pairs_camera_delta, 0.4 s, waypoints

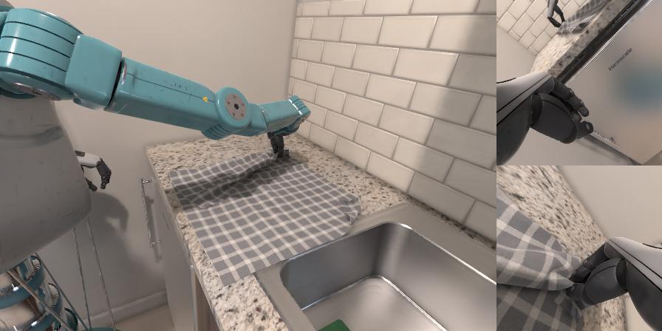R 109 -43 957, 13 82 56, -36 -49 80, 0, tips 15 38 124, 21 51 126, 5 52 126. L -474 64 844, 12 85 52, -90 31 -30, 10, tips 15 -34 124, 21 -59 125, 4 -60 125. Camera 1324, 5 -89 -46

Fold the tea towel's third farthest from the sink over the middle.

R: position x=+0 y=-16 z=-9 rotation rx=+0.2 ry=+0.2 rz=+0.2 thumb thumb_x=+4 thumb_y=+31 thumb_z=-15 index index_x=-1 index_y=-20 index_z=-10 middle middle_x=+0 middle_y=-11 middle_z=-6 | L: position x=+0 y=+0 z=+0 grip=+1 thumb thumb_x=+0 thumb_y=+0 thumb_z=+0 index index_x=+0 index_y=+0 index_z=+0 middle middle_x=+0 middle_y=+0 middle_z=+0
